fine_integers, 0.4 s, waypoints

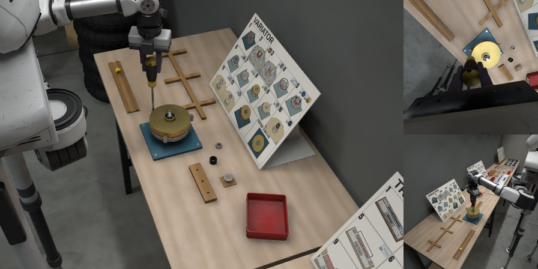R 539 277 1083, 0 0 -100, 88 -47 0, 31. Base. Camera 248 -831 1982, 26 64 -72, 93 -36 3
53930,27708,108303,-26925,-16136,26,3089,0,0,0

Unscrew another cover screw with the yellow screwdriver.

53612,27808,108109,-16753,-26552,-64,32,-2,0,0
